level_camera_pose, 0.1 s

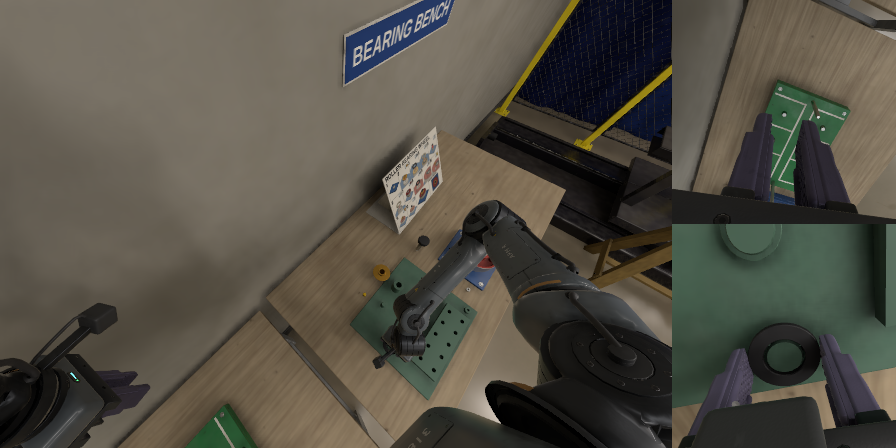R 190 868 39, 0 100 -1, 71 0 -70, 54. L -310 415 -40, 0 100 0, 86 0 -51, 21. Base. Head -34 59. Camera 1767, 0 86 51, 100 0 0
R548717260500600499571500430054 L423604240500600500586500449021 B500500500 E500500

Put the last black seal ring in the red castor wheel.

R548715260500600499571500429045
